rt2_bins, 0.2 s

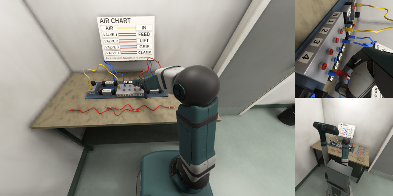R 633 223 953, 72 -28 -64, 36 93 0, 2, tips 18 35 106, 19 57 107, 7 46 62. Base. Head 0 49. Camera 18 173 1473, 66 0 -75, -1 -100 0

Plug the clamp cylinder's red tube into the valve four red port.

0 128 128 128 128 128 128 255 128 128 128 128 128 128 128 128 128 128 128 128 128 128
